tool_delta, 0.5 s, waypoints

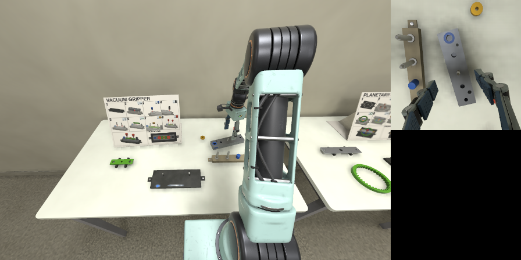R 200 560 539, 0 100 -1, -29 1 96, 77. Base. Camera 675, 0 71 70, 100 0 0

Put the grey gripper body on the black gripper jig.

R496506518499500500497 B500500500
